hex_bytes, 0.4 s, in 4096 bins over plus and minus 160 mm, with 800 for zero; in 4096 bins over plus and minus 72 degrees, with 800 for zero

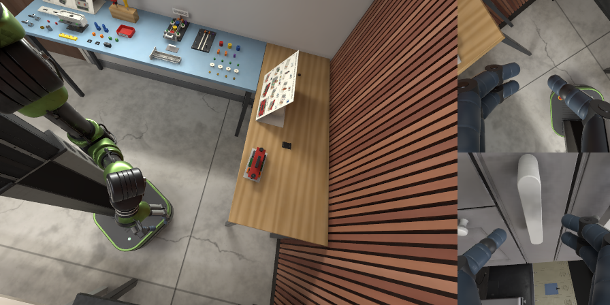R -388 617 -727, 75 0 -67, 0 -100 0, 64, tips 0 -41 146, 12 40 147, -12 40 147. L -166 717 36, 43 89 -17, -75 24 -61, 32, tips 0 25 146, 12 -24 147, -12 -24 147. Base. Camera 1069, 10 91 40, 99 -11 0

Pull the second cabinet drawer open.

7F27FB9BB8008008007EA800800800800800800800800800800800800800800800BEE800800800800800800800800800800800800
